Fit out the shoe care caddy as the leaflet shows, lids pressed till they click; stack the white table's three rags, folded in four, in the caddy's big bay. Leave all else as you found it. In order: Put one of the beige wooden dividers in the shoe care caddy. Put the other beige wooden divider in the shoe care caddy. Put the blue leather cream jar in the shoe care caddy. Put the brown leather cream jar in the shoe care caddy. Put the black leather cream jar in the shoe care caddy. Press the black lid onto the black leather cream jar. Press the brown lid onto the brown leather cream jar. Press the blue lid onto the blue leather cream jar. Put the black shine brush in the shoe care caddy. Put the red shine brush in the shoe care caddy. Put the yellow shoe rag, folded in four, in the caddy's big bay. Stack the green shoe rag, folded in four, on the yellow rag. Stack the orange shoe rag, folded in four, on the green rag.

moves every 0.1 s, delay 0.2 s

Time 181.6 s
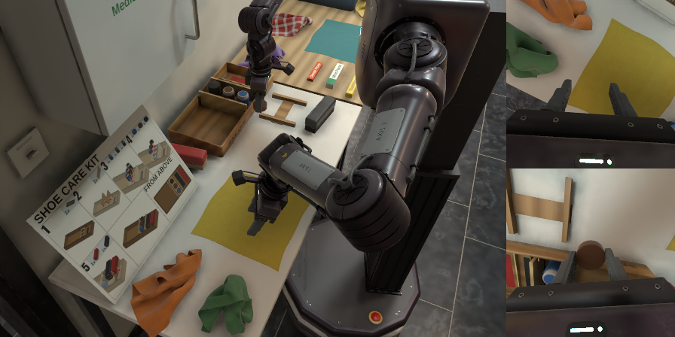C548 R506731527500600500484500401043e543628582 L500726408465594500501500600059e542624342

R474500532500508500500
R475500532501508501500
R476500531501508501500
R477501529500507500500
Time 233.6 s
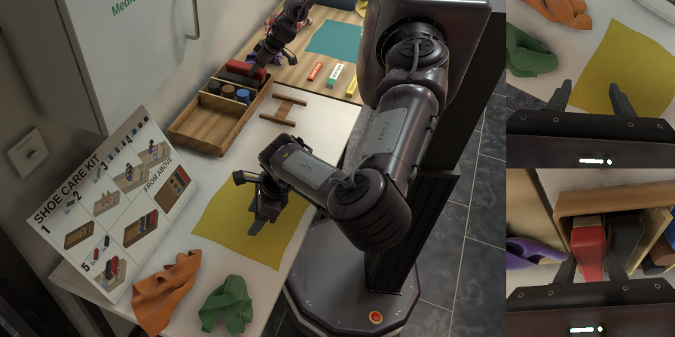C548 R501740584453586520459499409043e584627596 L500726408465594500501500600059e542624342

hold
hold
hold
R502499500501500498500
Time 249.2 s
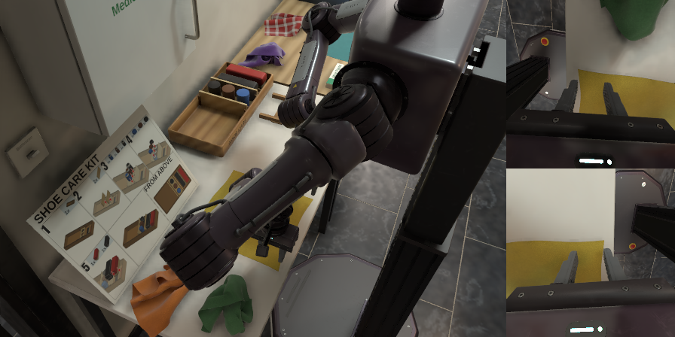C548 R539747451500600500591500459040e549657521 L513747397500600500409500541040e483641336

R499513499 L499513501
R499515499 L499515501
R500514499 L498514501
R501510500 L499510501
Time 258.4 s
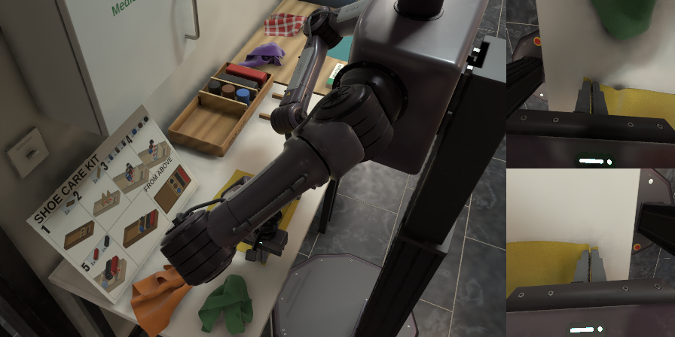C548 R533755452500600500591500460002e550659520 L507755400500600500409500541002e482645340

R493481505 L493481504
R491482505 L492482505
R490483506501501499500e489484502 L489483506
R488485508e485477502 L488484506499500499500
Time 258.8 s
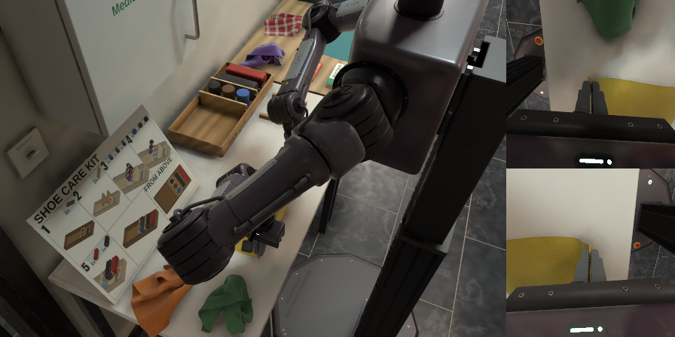C548 R531747453500600500591500459002e549656522 L505747401500600500409500540002e481642339

R487487508500500499500e486475503 L487486507
R486488509499500498500e489477503 L486488508499500499500
R485490509499500497500e493483503 L485490508498500497500
R485492510498500496500 L484492508498500496500
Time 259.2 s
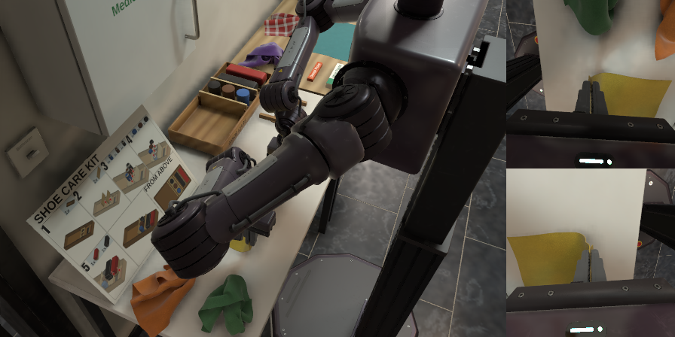C548 R525741456501600500591499459002e544647523 L499740404501600500408501540002e480639340

R484494510498500496500 L484494508498500496500
R484495510498500495500 L484495509498500495500
R484497509498500494500e492489497 L484497508497500495500
R484500510498500495500e489485495 L484500508497500495500
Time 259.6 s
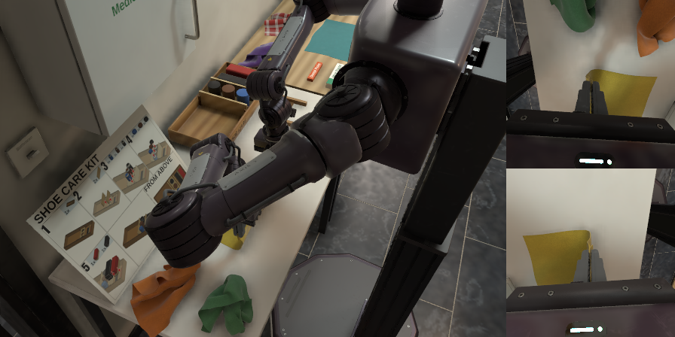C548 R518737460506600497591493459002e542641524 L492737408506600497409507540002e477637343

R484502510498500495500e491490494 L483502508497500495500
R485503510498500494500 L484503509497500495500
R485505509497500495500 L485505508497500495500
R486507509497500495500 L485507507497500495500
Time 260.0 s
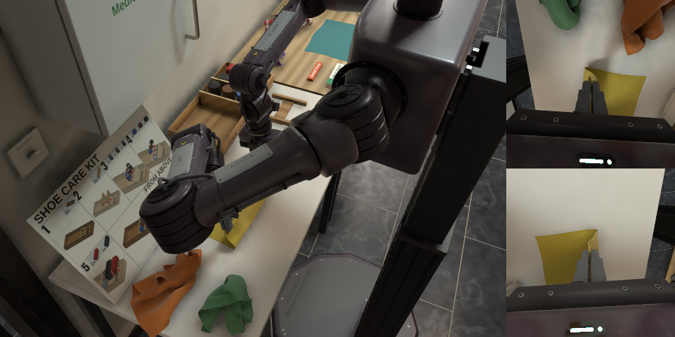C548 R510737464515599494590484459002e539637522 L484737412515599493410516540002e474637350

R488510509498500494500 L486509507498500494500e494502523
R489512508498500494500e487501481 L488511507497500494500e493500527
R489514507498500494500e486499478 L489513505497500495500e493500529
R490515507498500494500e487505475 L491515505497500495500e495500530
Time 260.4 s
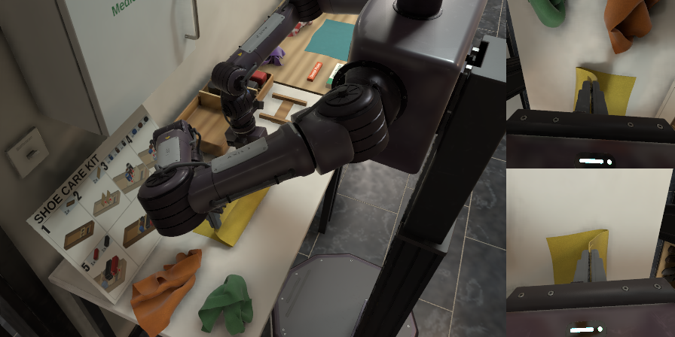C548 R503740468523597489588474460002e535638518 L477740415524597490412526539002e472639358

R493517506498500494500e489511473 L492516504497500494500e498502532
R496518505498499494500 L494517503497500494500e501508530
R498516503498499495500 L497516501498500496500e501510527
R499513502498500496500 L499513500498500497500e503509521
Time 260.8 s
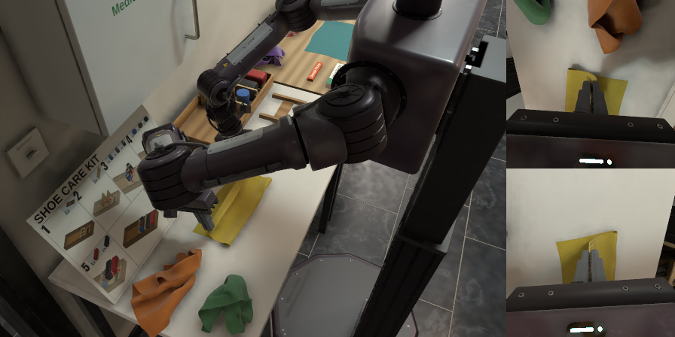C548 R498747471533593485585464461002e530640508 L472747418533593486415536537002e469639371

R501509502 L499507500498500498500
L501503499
hold
R503500501
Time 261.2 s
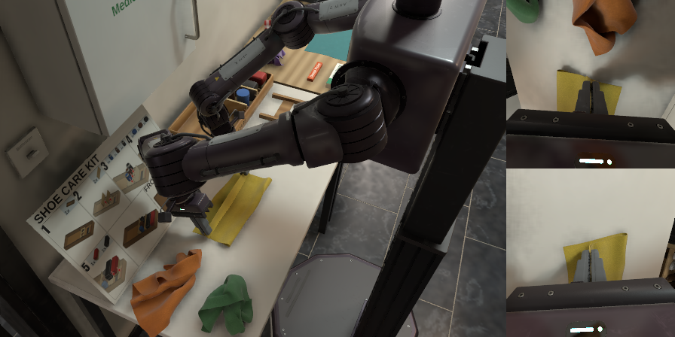C548 R496753471538591482583458463002e528644498 L471753418539591483417542536002e470643379

hold
hold
hold
R502498502501500500514 L501499499500500501514
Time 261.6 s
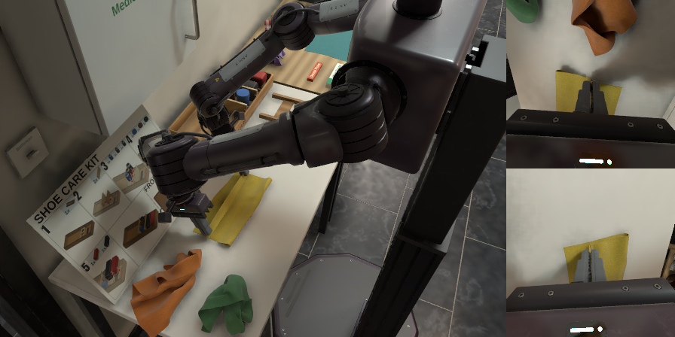C548 R496753471538591483583458463002e528645497 L471753418539591483417542536002e471643379

R501497502501500501532 L500498500500500501532
R501496502501500502500 L498496500501500502500
R501496503502500502540 L497495500501500503540
R500496502501500502531 L499496501501500503534
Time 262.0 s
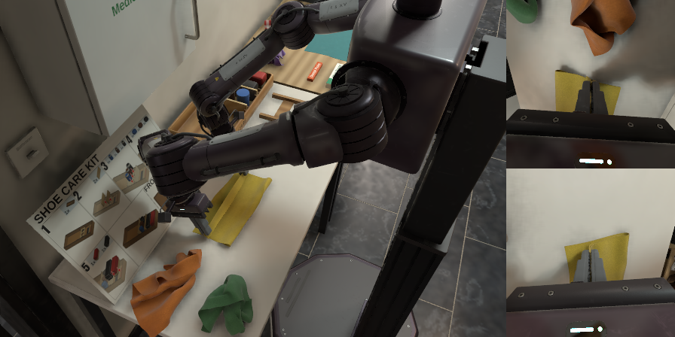C548 R495753472537591483583459462007e528644498 L470753418538591483416541536004e471643379

R500497501501500502500 L500497501501501502500
L500498501
hold
hold
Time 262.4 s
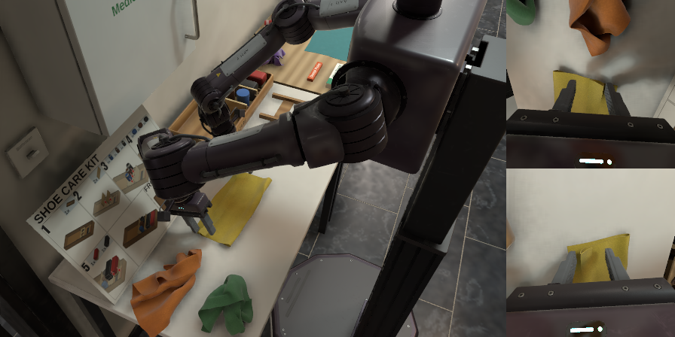C548 R495751473535593485584462461045e528643501 L469751418534593485415538537045e470641377

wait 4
R503499500
hold
hold
hold
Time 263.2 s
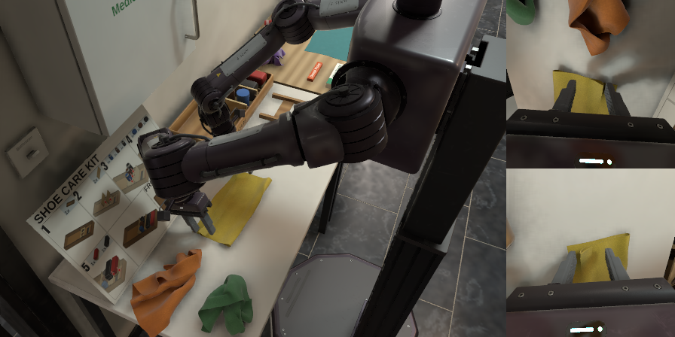C548 R495752472535593485584462461045e528643501 L469751419534593484415538538045e470641377

R501499500500500502500 L501499500500500501500
R501500500501500503500 L501500500501500503500
R502501501503500506500 L502501501503500507500
R501502499504500509500 L502503501504500510500
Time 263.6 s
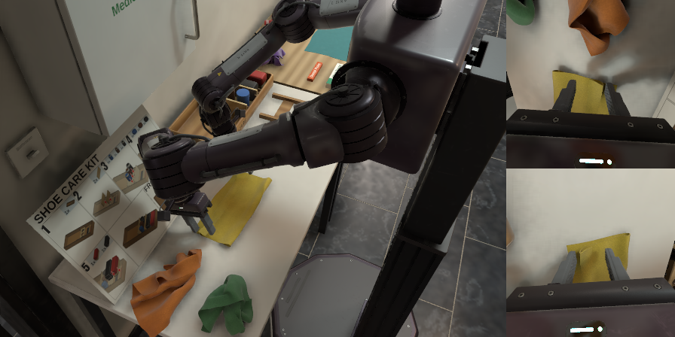C548 R495752472533593485585464461045e529643502 L469751419533593485415537538045e470641376

R501503498504500511500 L502503501505500511500
R501503499505500512500 L502503502505500511500
R500502499505500511500 L501502502505499511500
R500502499504500509500 L501502501504500509500
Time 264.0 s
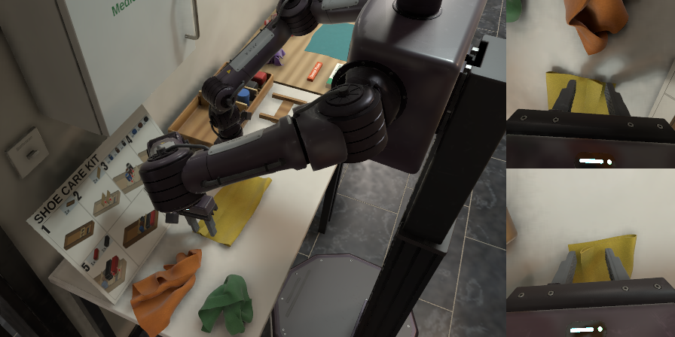C548 R495753472520598492589479460045e532642509 L469753419519598491411521540045e470640369

R500502500503500507500 L501501501503500507500
R500501500502500506500 L501500501503500506500
R501500500502500505500 L500500500502500505500
R502500501502500505500 L501500500502500505500
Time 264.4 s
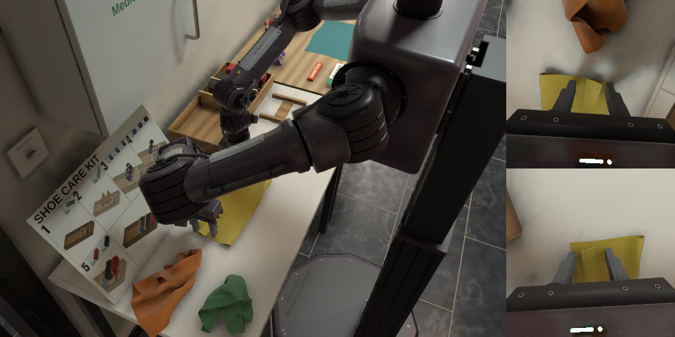C548 R494754472507600497591493459045e534641514 L469754420507600497409507540045e471640363

R501501501502500505500 L501500500502500505500
R501501501502500505500 L501500500502500505500
R501500500502500504500 L501500501502500504500
R501500500502500504500 L500500501502500504500
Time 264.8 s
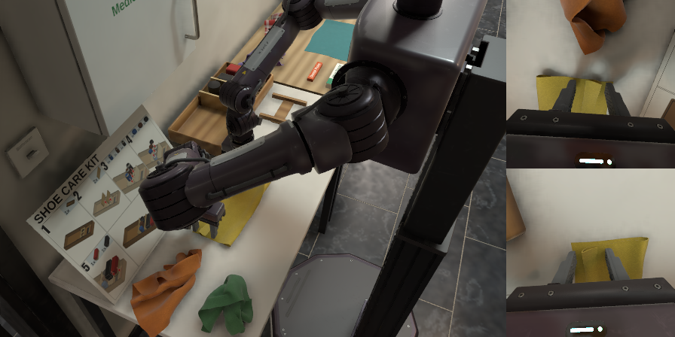C548 R494754472499600501591501459045e535641516 L469754420499600500408499540045e472640360

L501500500501500503500
R501500501500500502500 L501500500
L501500500500500501500
hold
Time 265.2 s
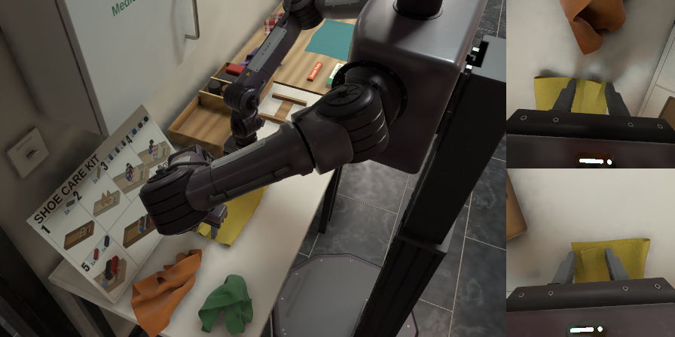C548 R494755472494600503591506459045e536641516 L469755420494600502409494540045e472640358

L501499500
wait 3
R501499500
hold
hold
R499499501 L500499501
R498500502 L499499501
R496500502 L496499502
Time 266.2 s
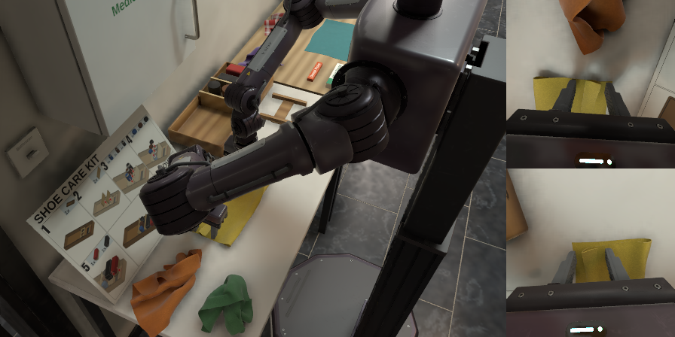C548 R494755472494600503591507459045e536641517 L469755420494600502409493540045e472640358

R495499503 L494499503
R494499503 L494499504
R494499504 L494499504
R494499503 L494499504
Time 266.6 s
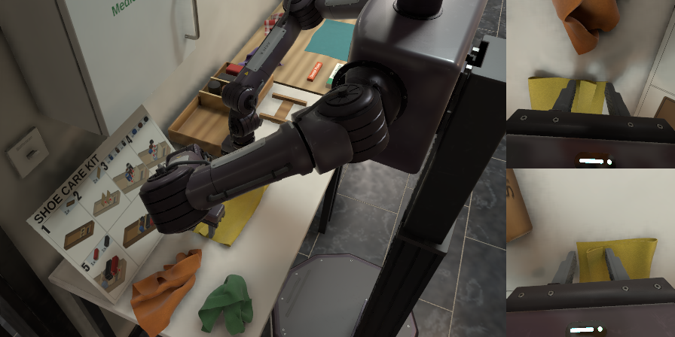C548 R492755473494600503591507459045e536641516 L467755421494600502409493540045e472640359

R494499503 L494499504
R494500504 L494500503e498499507
R494500504 L494500503e498498507
R496499503 L496499503e498499506
